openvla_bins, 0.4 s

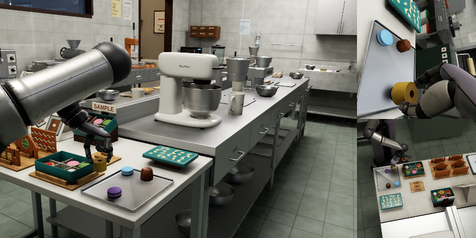R -230 119 900, 6 100 -6, 96 -4 28, 20, tips 13 17 104, 13 62 105, 5 37 56, -8 35 50. Base. Camera 441, 4 -97 -25

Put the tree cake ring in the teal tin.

54 117 167 128 130 130 17 128 128 128 128 128 128 128 128 128 128 128 128 128 128 128
